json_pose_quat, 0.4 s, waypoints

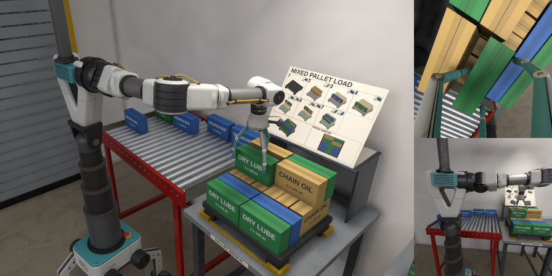R 331 -674 1008, 2 0 -100, -99 14 -2, 131, tips 0 -41 204, 76 43 200, -76 43 200. Base. Camera -629 -1253 1674, 67 58 -46, 65 -76 0
{"arm": {"position": [0.331, -0.674, 1.008], "rotation": [0.006, -0.654, 0.756, -0.007], "gripper": 0.131, "thumb": [0.000, -0.041, 0.204], "index": [0.076, 0.043, 0.200], "middle": [-0.076, 0.043, 0.200]}, "base": [0.000, 0.000, 0.000]}

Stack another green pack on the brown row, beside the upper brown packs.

{"arm": {"position": [0.331, -0.674, 1.022], "rotation": [0.087, -0.648, 0.749, -0.102], "index": [0.075, 0.044, 0.200], "middle": [-0.075, 0.044, 0.200]}}
